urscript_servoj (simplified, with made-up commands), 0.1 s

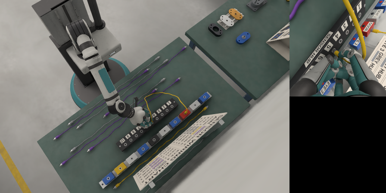R joints 11 24 99 54 42 -44, 717 17 66, 51 46 -73, 86 -18 48, 22, tips 0 22 112, 12 1 145, -16 -17 85, -1 13 144, -23 -8 146. Torso joints 510. Base. Camera 944 -186 1311, -27 21 -94, 62 78 -1
servoj([0.1835, 0.4141, 1.7261, 0.9438, 0.7336, -0.7745])
rq_move(219)
set_thumb([0.000, 0.022, 0.112])
set_index([0.012, 0.001, 0.145])
set_middle([-0.016, -0.017, 0.085])
set_ring([-0.001, 0.013, 0.144])
set_little([-0.023, -0.008, 0.146])
set_torso([0.510])
set_base([0.000, 0.000, 0.0000])

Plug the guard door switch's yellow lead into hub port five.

servoj([0.1824, 0.4281, 1.7332, 0.9491, 0.7247, -0.7866])
rq_move(224)
set_thumb([0.000, 0.028, 0.100])
set_index([0.002, 0.002, 0.140])
set_middle([-0.013, -0.017, 0.094])
set_ring([0.001, 0.004, 0.140])
set_base([0.000, 0.000, 0.0002])
